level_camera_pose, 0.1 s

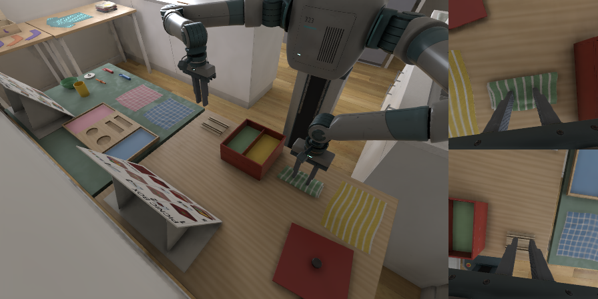R -106 533 748, -1 100 0, -79 -1 61, 25. L 281 697 468, 0 100 0, -79 0 61, 45. Base. Camera 722, -2 75 67, 100 3 0
R473633437499600500421499561025 L570674367500600500421500561045 B500500500

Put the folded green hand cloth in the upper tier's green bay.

L570675367500600500421500561045
